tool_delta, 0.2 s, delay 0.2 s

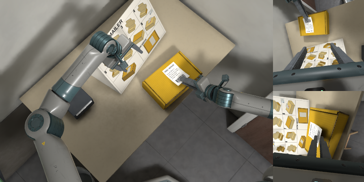R 207 1440 523, -56 64 53, 47 77 -44, 10. L -35 1239 542, 36 92 17, -65 37 -67, 90. Base. Camera 2368, -1 95 31, 100 1 0

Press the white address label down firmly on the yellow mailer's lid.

R500504492500500500500 L500500500 B500500500
